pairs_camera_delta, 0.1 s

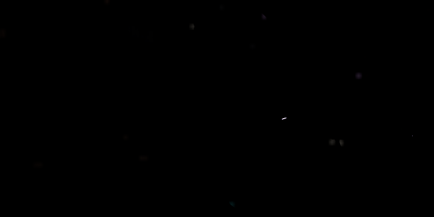R 158 -358 1377, -18 25 95, -96 16 -22, 0. Camera 1842, 1 -78 -62

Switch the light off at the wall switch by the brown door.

position x=+8 y=+14 z=-24 rotation rx=+0.2 ry=+0.0 rz=+0.1 grip=+43
